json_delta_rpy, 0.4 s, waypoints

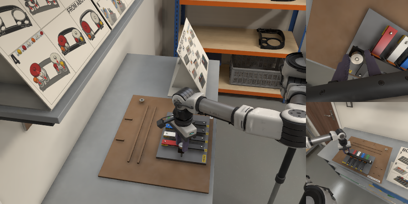R 642 182 84, 0 0 -100, 65 -76 0, 33. Base. Camera 573 1006 915, 17 -78 -60, -98 -20 -2

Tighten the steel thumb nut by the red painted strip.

{"arm": {"position": {"x": 0.0, "y": 1.1, "z": 0.8}, "rotation": {"roll": 0.0, "pitch": 0.0, "yaw": 56.4}}, "base": {"forward": 0.0, "left": -0.1, "turn_left": 0.0}}
